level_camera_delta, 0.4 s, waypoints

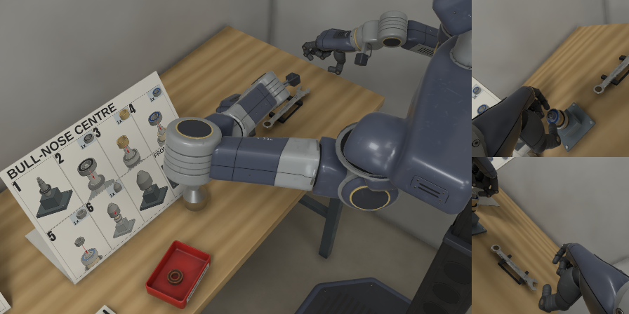R 225 925 1156, -21 96 18, -86 -27 44, 28, tips 16 17 107, 16 77 107, 6 43 74, -10 40 66, -21 39 60. L 10 961 953, 1 100 0, 64 -1 -77, 16, tips 17 -25 107, 17 -69 108, 6 -43 74, -10 -40 66, -21 -39 59. Base. Camera 1077, 0 75 67, 100 0 0

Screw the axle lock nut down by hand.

R500501501500499500499t500501500i500500500m500500500r500500500l500500500 L500501500500419500501t500500500i500500500m500500500r500500499l500500500 B501500500
